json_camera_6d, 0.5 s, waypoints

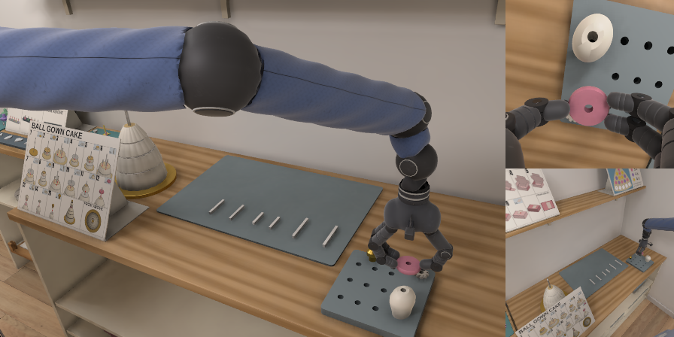R 343 213 1009, 10 87 49, -91 -12 40, 43, tips 0 -36 159, 15 30 161, -15 30 160. Base. Camera 788, -10 -87 -49
{"arm": {"position": [0.343, 0.213, 1.009], "rotation": [-0.400, 0.482, -0.779, -0.911, -0.115, 0.396], "gripper": 0.043, "thumb": [0.000, -0.036, 0.159], "index": [0.015, 0.030, 0.161], "middle": [-0.015, 0.030, 0.160]}, "base": [0.000, 0.000, 0.000]}

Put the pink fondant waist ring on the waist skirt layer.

{"arm": {"position": [0.198, 0.099, 1.070], "rotation": [-0.120, 0.493, -0.862, -0.988, 0.028, 0.154], "gripper": 0.028, "thumb": [0.000, -0.032, 0.158], "index": [0.015, 0.027, 0.159], "middle": [-0.015, 0.026, 0.159]}, "base": [0.000, 0.000, 0.000]}
